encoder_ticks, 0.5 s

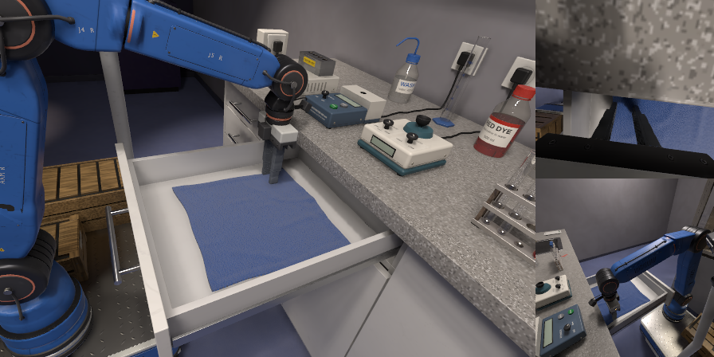R joints -83 12 96 0 73 -5, 344 563 775, 0 -1 -100, 100 -3 0, 36. Camera 933 194 1253, -69 43 -58, 45 88 11
1098,2180,3135,2047,2881,1991,36

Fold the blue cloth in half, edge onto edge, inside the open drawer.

1108,2183,3136,2049,2877,1981,8
